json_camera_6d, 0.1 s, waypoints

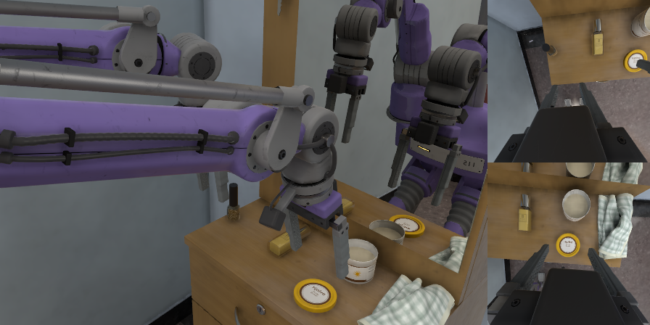R 115 144 720, 18 78 60, 68 34 -65, 80. L -54 46 822, 9 84 54, 68 34 -65, 43. Camera 546, 1 -89 -46
{"right": {"position": [0.115, 0.144, 0.720], "rotation": [0.710, -0.527, 0.468, 0.680, 0.340, -0.649], "gripper": 0.080}, "left": {"position": [-0.054, 0.046, 0.822], "rotation": [0.725, -0.425, 0.542, 0.683, 0.340, -0.647], "gripper": 0.043}}

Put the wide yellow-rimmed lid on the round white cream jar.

{"right": {"position": [0.115, 0.145, 0.721], "rotation": [0.712, -0.523, 0.469, 0.680, 0.345, -0.647], "gripper": 0.080}, "left": {"position": [-0.102, 0.047, 0.814], "rotation": [0.724, -0.423, 0.545, 0.684, 0.337, -0.647], "gripper": 0.044}}
